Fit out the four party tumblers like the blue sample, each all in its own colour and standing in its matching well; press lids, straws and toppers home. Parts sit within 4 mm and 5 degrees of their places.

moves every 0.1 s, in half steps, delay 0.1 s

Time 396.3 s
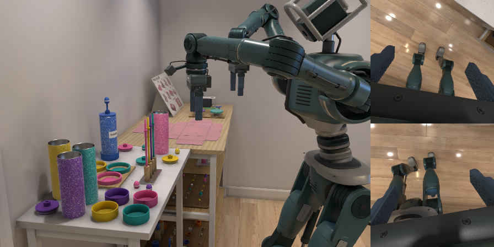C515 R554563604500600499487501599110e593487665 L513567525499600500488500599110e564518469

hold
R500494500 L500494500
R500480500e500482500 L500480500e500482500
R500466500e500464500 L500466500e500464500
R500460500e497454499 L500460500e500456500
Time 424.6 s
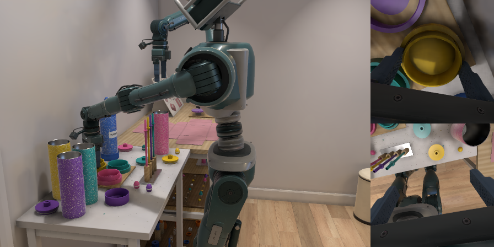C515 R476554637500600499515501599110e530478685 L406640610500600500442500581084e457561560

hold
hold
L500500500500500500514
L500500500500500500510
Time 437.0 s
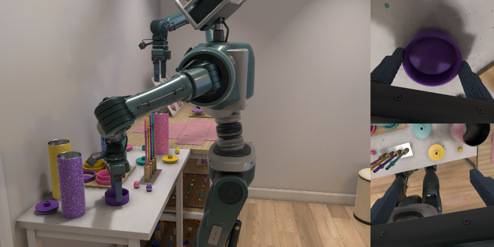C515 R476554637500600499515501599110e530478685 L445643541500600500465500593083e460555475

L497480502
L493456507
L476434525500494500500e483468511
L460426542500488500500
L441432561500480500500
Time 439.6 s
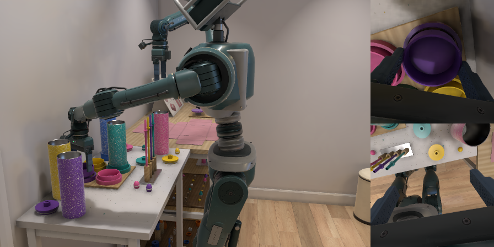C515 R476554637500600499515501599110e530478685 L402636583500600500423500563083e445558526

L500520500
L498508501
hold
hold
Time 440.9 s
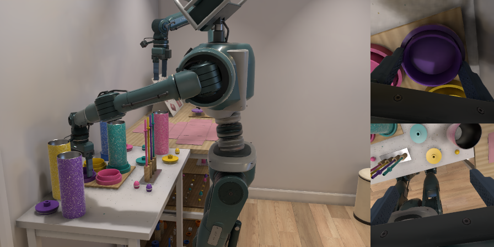C515 R476553643497600500520501598110e536480686 L402640583500600499423500563083e445561527

R502494551500514507500e545516514
R504494554500514507500e547520515
R506496558498514508500e551526517
R508500561498516508500e554530518
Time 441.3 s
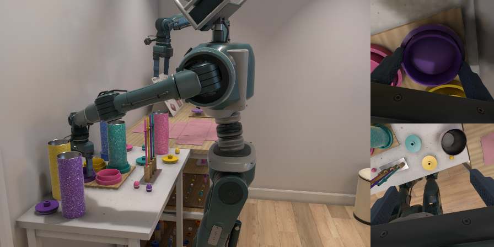C515 R476552653492600500529503596110e545483690 L402640583500600499423500563083e445561527

R513504561495516508500e552536519
R514508560494514506500e551542520
R515514557494512506500e548546519
R516520551493510504500e543552520
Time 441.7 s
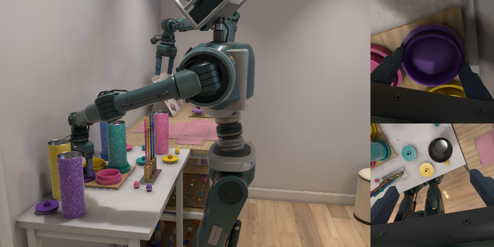C515 R478552665486599497539508592110e556491694 L402640583500600499423500563083e445561527

R516526544490508504500e540558522
R515530538490506504500e534562524
R510536531490504504500e527564523
R508540523489500502500e519566523
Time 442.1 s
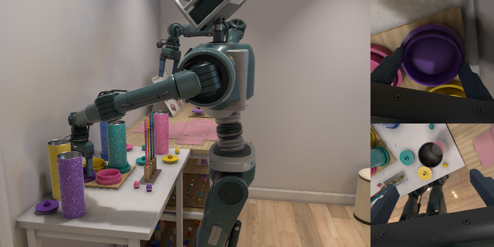C515 R481557675482598492544515589110e564503699 L402640583500600499423500563083e445561527

R505546516489498502500e511568521
R502546506491494501500e502568522
R497548499492490498500e491564523
R493546493492488498500e482562521
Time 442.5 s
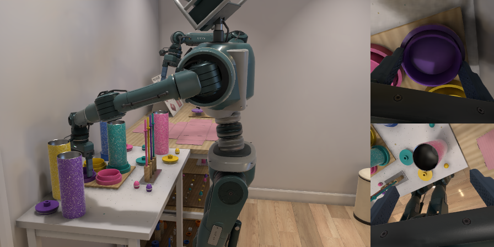C515 R483566678481597484542523588110e567517703 L402640583500600499423500563083e445561527

R491546489494486499500e479558518
R488544484496484498500e471552518
R485542481500482496500e465546520
R483538480501480497500e461540517
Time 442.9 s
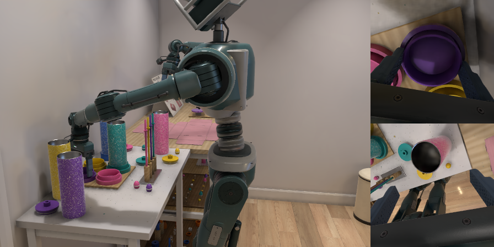C515 R481576676484596478533526591110e563529707 L402640583500600500423500563083e445561527

R484534482503478498500e462530515
R487532482505478497500e461522513
R487528482508480497500e460516511
R486524485510480496500e460510509
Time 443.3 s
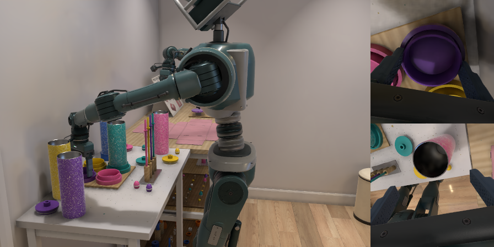C515 R478583672490597478520524595110e554536710 L402640583500600499423500563083e445561527

R486522490510480496500e459506507
R489518493511482495500e463500505
R490516495512484497500
R492512498512484497500
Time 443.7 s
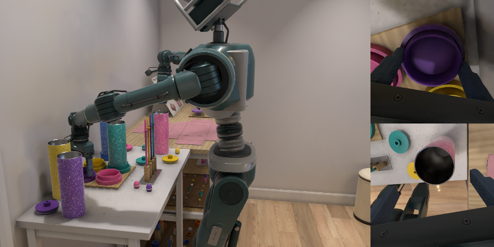C515 R475588670495599484507516598110e546537712 L402640583500600499423500563083e445561527

R492510503512486497500e473500503
R493508504511488498500e478498502
R495508503511490498500e481484500 Le501500497
R496506505511490498500e486484500
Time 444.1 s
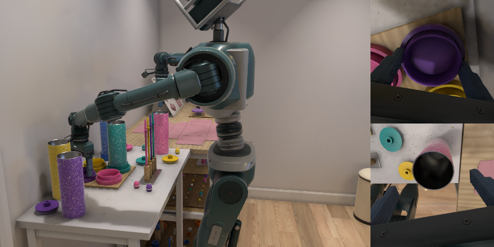C515 R474590670498600492497508600110e540537712 L402640583500600499423500563083e446560527

R494502506511492498500
R497502507509494499500
R499502506506496498500
hold
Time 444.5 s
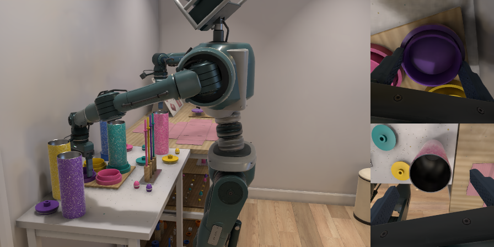C515 R473590671500600499491501600110e537535712 L402640583500600500423500563083e445560527

hold
hold
R498518494500500500487
R496538490
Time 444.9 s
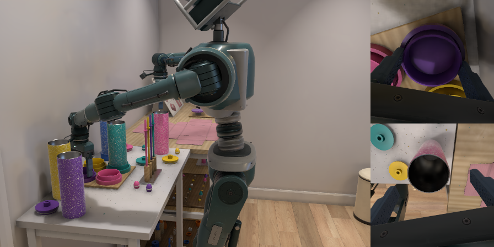C515 R473591671500600500490500600109e537534712 L402640583500600499423500563083e445560527

R497560492
R498570497
R500566500
R500548500500500500467
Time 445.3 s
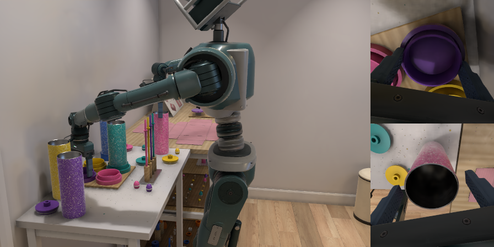C515 R473603670500600500490500600097e535536712 L402640583500600499423500563083e445560527

R500526500
R498510501
hold
hold
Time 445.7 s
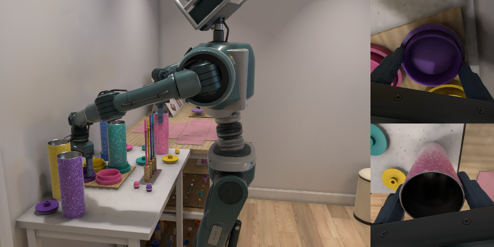C515 R473608670500600500490500599076e533536712 L402640583500600500423500563083e445560527

L500500500
hold
hold
hold
L500500500500500500514
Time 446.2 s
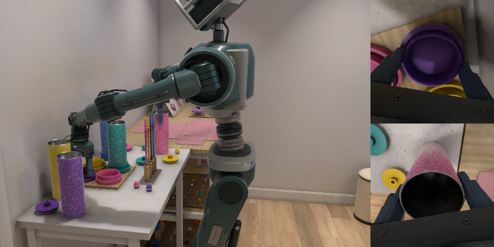C515 R473608670500600500490500600076e533536712 L402640583500600500423500563083e445560527

L500500500500500500511
hold
hold
R500492500 L500494500
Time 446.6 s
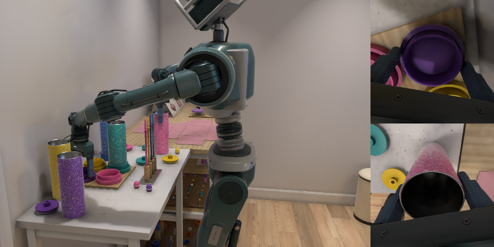C515 R473608670500600500490500600076e533536712 L402640583500600500423500563094e445560527

R499472498500498500500 L500478500
R498442494500496500500 L501452497500500500503
R496410486501494502500 L504420491
R493394474499490503500 L510404482500504500500
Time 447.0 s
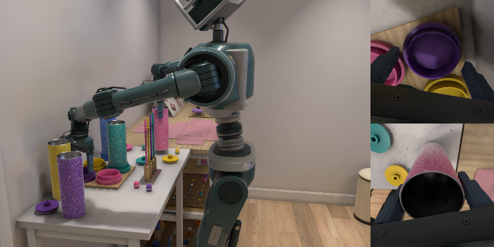C515 R472600669501600500489500599076e534536712 L402634583500600500423500563097e444558525

R488392458498488501500 L514406470500512500500
R483398444500490500500 L518418458501522497500
R479408430502490499500e425452486 L523430447501530497500
R476420421500490500500e419442478 L526440441500536500500
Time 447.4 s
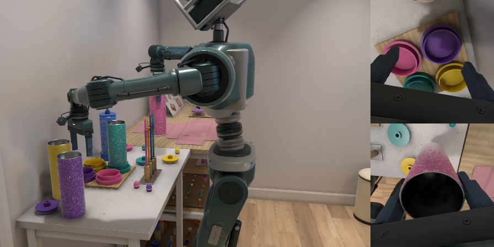C515 R470579660500600500482500598076e528531711 L406615576500600500430500571097e443548514

R473430413500490500500 L529448437500538500500
R471438405501490502500 L528452432499538498500
R468442402501490502500 L528454428499538498500
R464444402498490501500e414444439 L522454427499538498500
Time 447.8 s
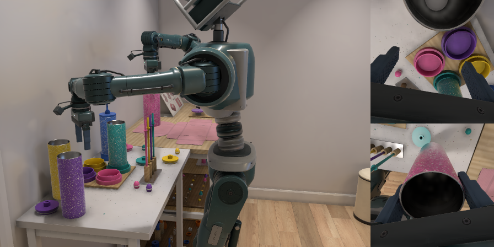C515 R464565641500600500474500597076e509519705 L411604563499600500452500588097e445541498

R462444406498490501500e421446432 L517454425499538498500
R458444408500490500500e427448426 L512456426501538497500
R455444407500490500500 L508454424501538497500
R451444408498490501500 L506454423500536500500
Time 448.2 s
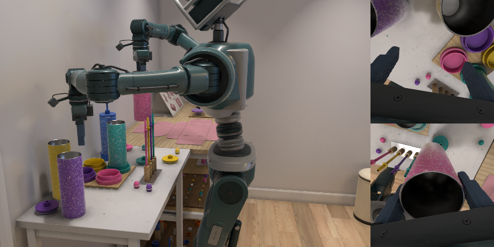C515 R456553621501600500467500595076e492508691 L415594547500600500478500597097e451537484

R449444412499488503500 L501456423500536500500
R445444414499488503500 L498458423499538498500
R443450413501490502500e458470404 L495462421499538498500
R440464417498492501500e463478405 L492476424500532500500
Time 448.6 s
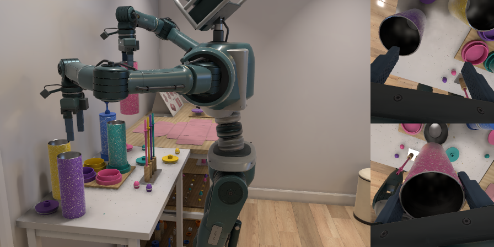C515 R446542602500600500460500592076e480501672 L415585531500600500504500600097e459533472

R442490420498492501500e465494411 L493500433500518500500
R447526432501490502500e466514427 L496522448
R455564444501490502500e465530444 L497538469499502498500
R463592457500490500500e468542464 L499540487
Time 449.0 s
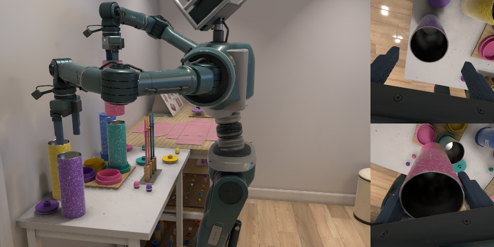C515 R435543586500600500454500589076e472499653 L414586518500600500516500599097e466534465

R475606471500490500500e473550479 L499524498
R483614480500490500500e475554487
R489614486500490500500e478556495
R492616491500490500500e481552496
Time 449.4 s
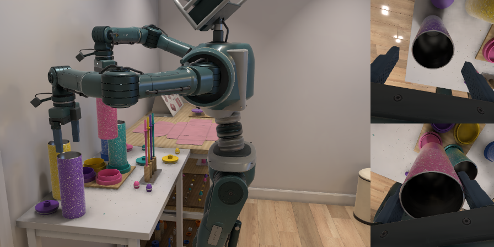C515 R430565580500600500448500585076e466509647 L413590518500600500516500599097e466536464

R495616496500490500500
R499606498500492500500
R499584498
R500556500500498500500
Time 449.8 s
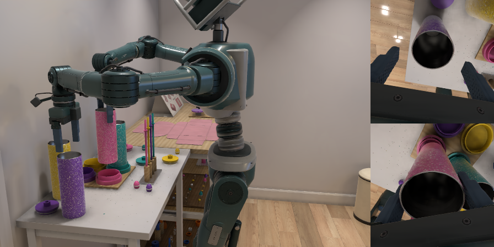C515 R429588579500600500442500582076e462520647 L413590518500600500516500599097e466535464

R500526500
hold
hold
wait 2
R501504497 L500520500
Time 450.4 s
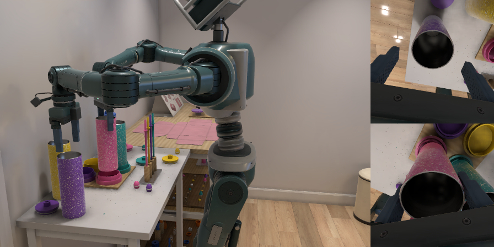C515 R429593579500600500442500581076e461524646 L413590518500600500516500599097e466535465

R503514493 L498542501
R501528494 L500566500
R501536497 L500576500
R500536500 L500568500
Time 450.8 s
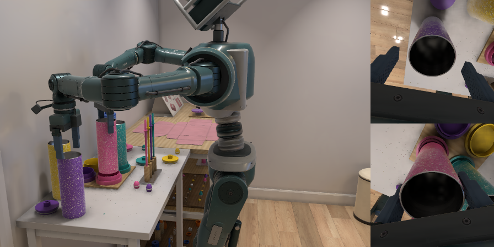C515 R429596578500600500442500581076e461526646 L413598518501600500516500599097e466538465

R500532500 L500550500499500503467
R498526501 L500528500e500502500
R501518502
L498500501
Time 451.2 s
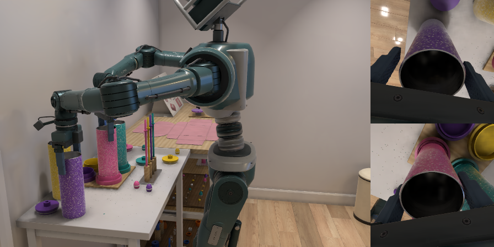C515 R429604578500600499442500581076e460530645 L413609518500600500516500599089e466541465

R500500500
hold
hold
hold
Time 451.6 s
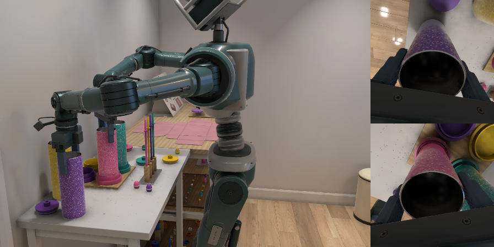C515 R429604578500600499442500581076e460530645 L413609518500600500516500599075e465541465

hold
R500502500500500500516
hold
hold
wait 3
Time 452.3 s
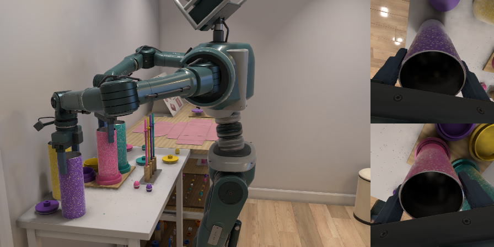C515 R429605578500600500442500581082e460530645 L413609518500600500516500599075e465541465

hold
hold
R500488500 L500486500
R500468500 L500464500
R501438502 L499430503
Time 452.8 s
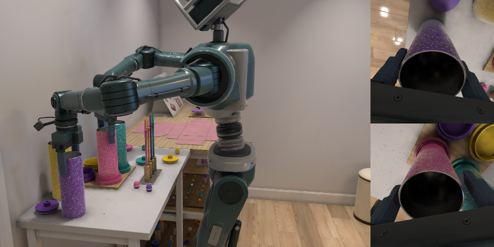C515 R429604578500600500442500581092e460530645 L413609518500600500516500599075e466541465

R504410502500502500500 L500400504
R509406514500506500460 L500384507502500499500
R517420530500510500460e517448534 L499380513
R528446556500514500460 L497380518
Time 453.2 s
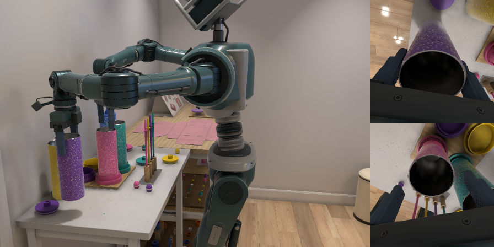C515 R430588579500600500443500582089e462522647 L413591518500600500516500599075e466535465

R540476579502516499460 L497382525
R549500592501516497500 L495386534
R551520595499516498500 L493390545e474450540
R549534597500518500500 L490398559e469444553
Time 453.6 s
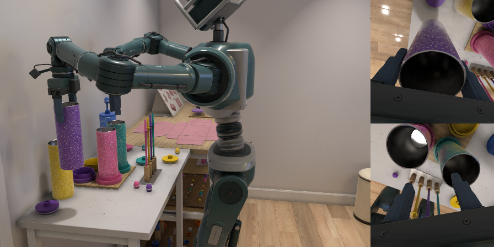C515 R437581593500600500452500588053e468516662 L412567523500600500516500599075e462527469

R547544593502518499500 L488410571e471434563
R546552587501518497500 L486432587e475428573
R544562584499518498500 L483454601e475442580
R538570575500518500500 L481480609e469468589
